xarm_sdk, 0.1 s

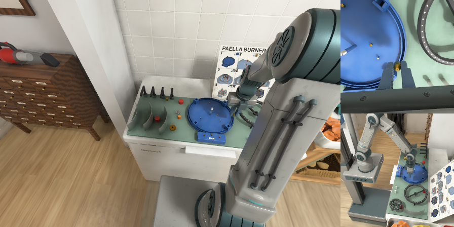R 481 -91 96, 0 -1 -100, 0 -100 1, 13. Base. Camera -2 160 660, 62 8 -78, 13 -99 0
arm.set_servo_cartesian([481.1, -91.4, 96.2, 179.4, 0.2, 0.0])
arm.set_gripper_position(102)
base.move(0.0, 0.0, 0.0)

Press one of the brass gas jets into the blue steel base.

arm.set_servo_cartesian([505.5, -47.1, 84.0, 179.7, 0.0, 0.1])
arm.set_gripper_position(1)
